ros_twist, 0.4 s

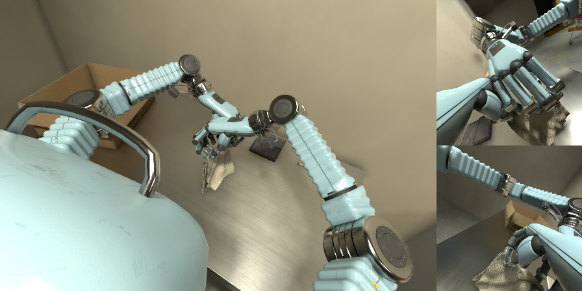R 502 112 1036, -18 -1 -98, -9 100 0, 1, tips 16 83 124, 25 100 127, 6 102 127, -11 99 123, -27 101 107. L 587 114 1023, -17 -2 -99, -9 100 -1, 1, tips 17 -82 124, 24 -100 127, 6 -101 127, -11 -98 122, -27 -100 107. Camera 134 -91 1462, 66 33 -68, 51 -85 9

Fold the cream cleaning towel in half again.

right_twist: {linear: {x: 0.007, y: -0.093, z: -0.059}, angular: {x: 0.00, y: -0.05, z: 0.00}}
right_gripper: {position: 0.000}
right_thumb: {thumb_x: 0.000, thumb_y: 0.000, thumb_z: 0.000}
right_index: {index_x: 0.000, index_y: 0.000, index_z: 0.000}
right_middle: {middle_x: 0.000, middle_y: 0.000, middle_z: 0.000}
right_ring: {ring_x: 0.000, ring_y: 0.000, ring_z: 0.000}
right_little: {little_x: 0.000, little_y: 0.000, little_z: 0.000}
left_twist: {linear: {x: 0.008, y: -0.092, z: -0.056}, angular: {x: 0.01, y: -0.03, z: -0.01}}
left_gripper: {position: 0.000}
left_thumb: {thumb_x: 0.000, thumb_y: 0.000, thumb_z: 0.000}
left_index: {index_x: 0.000, index_y: 0.000, index_z: 0.000}
left_middle: {middle_x: 0.000, middle_y: 0.000, middle_z: 0.000}
left_ring: {ring_x: 0.000, ring_y: 0.000, ring_z: 0.000}
left_little: {little_x: 0.000, little_y: 0.000, little_z: 0.000}
